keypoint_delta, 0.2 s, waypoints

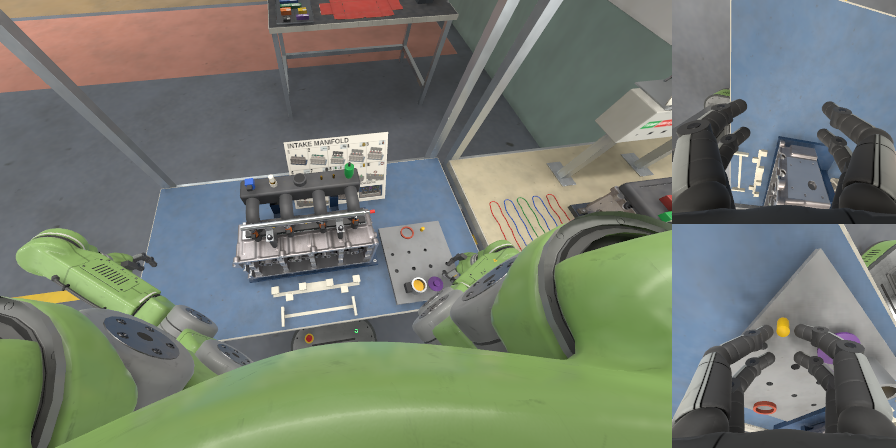R 448 909 256, -14 98 10, -60 0 -80, 23, tips 18 -19 147, 18 20 146, -18 19 147, -18 -19 147. L -555 699 164, 0 100 0, -32 0 95, 84, tips 18 50 146, 18 -50 147, -18 -50 147, -18 50 147. Base. Camera 936, 0 89 45, 100 0 0

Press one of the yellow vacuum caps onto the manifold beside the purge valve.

R500503500503500503497500496t500499500i500501500m500500500r500500500 L500500499498500504501500496t500500500i500500500m500500500r500500500 B500500500
